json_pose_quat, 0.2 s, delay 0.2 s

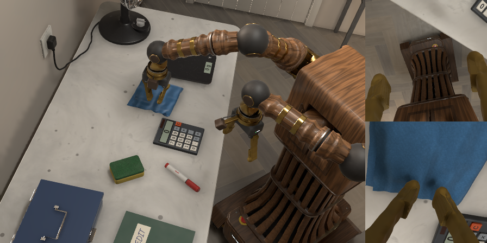R 474 -431 789, 0 0 -100, -62 79 0, 20. L 425 -62 920, 0 0 -100, 0 -100 0, 100. Camera 1096 444 1965, -42 -48 -77, -82 56 10
{"right": {"position": [0.474, -0.431, 0.789], "rotation": [0.002, 0.326, -0.945, 0.000], "gripper": 0.020}, "left": {"position": [0.425, -0.062, 0.920], "rotation": [0.002, -1.000, 0.000, 0.000], "gripper": 0.100}}

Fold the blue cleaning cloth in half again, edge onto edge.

{"right": {"position": [0.479, -0.424, 0.797], "rotation": [0.003, 0.326, -0.946, -0.001]}, "left": {"position": [0.426, -0.062, 0.919], "rotation": [0.001, -1.000, 0.000, 0.000]}}
